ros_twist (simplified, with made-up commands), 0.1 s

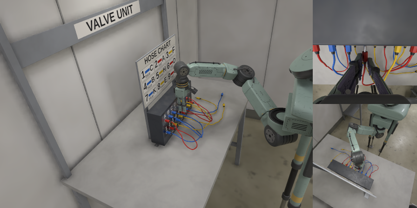R 735 -9 176, 1 0 -100, -1 -100 0, 13. Base. Camera 267 990 934, 46 -70 -54, -87 -48 -11

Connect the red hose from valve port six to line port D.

twist: {linear: {x: -0.003, y: 0.005, z: -0.002}, angular: {x: 0.00, y: 0.00, z: 0.00}}
gripper: {position: 0.000}
cmd_vel: {linear: {x: 0.000, y: 0.000}, angular: {z: 0.00}}
